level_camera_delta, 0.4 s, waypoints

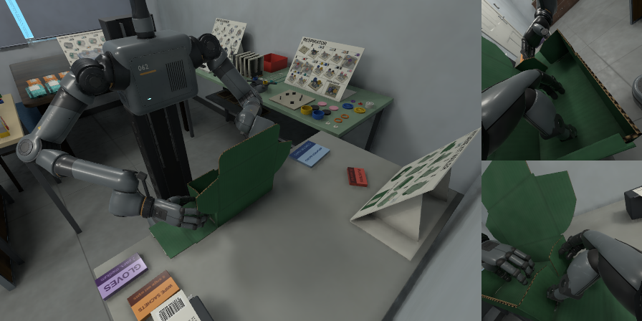R -160 608 539, 70 44 56, 65 -9 -75, 68, tips 17 5 124, 27 89 125, 6 89 124, -16 89 121. L -25 639 661, 2 100 1, 70 -2 71, 68, tips 17 -4 123, 27 -89 125, 6 -88 125, -16 -89 121. Base. Camera 1458, -2 62 78, 100 4 0

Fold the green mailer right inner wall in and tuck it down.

R443488471485491504481t500508500i499492500m500490500r501490500 L501512500503499499506t500500500i500499499m500490502r500500500 B500500499
